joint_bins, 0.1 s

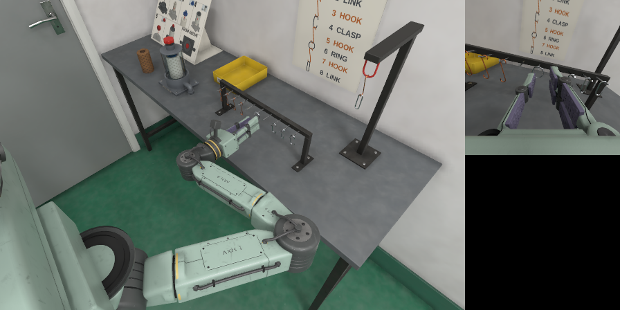R joints 30 84 -100 131 -11 -97 -98, 757 232 128, 100 8 0, 8 -97 21, 26. Torso joints 562. Base. Camera 316 -281 738, 38 54 -75, 78 -62 -5

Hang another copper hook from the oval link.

117 126 128 119 128 123 126 56 128 128 128 128
